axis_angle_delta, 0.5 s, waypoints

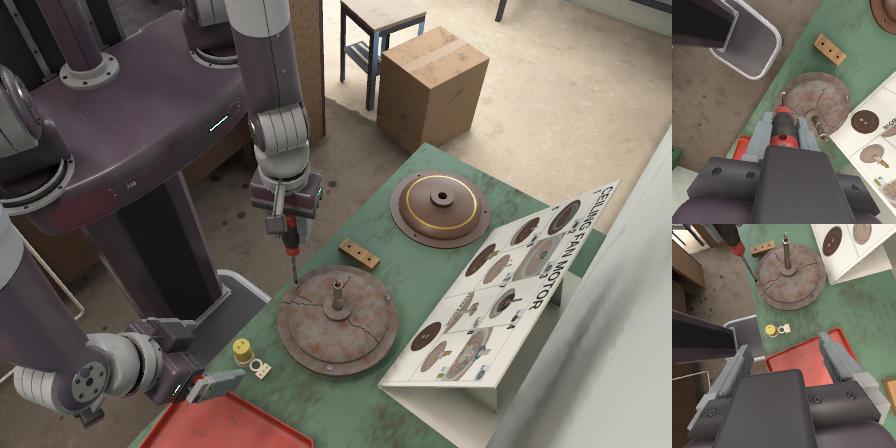R 369 -183 206, 4 58 -82, 100 -7 0, 94. L 318 43 206, 0 0 -100, 91 41 0, 33. Base. Camera 676 -288 865, -38 47 -80, 78 63 0

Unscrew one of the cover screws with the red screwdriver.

right position: 0.0 0.0 0.0
left position: 0.5 0.0 0.0; rotation: 0.00 0.00 -1.00 45.1; gripper: 2.3
base: 0.0 0.0 0.0
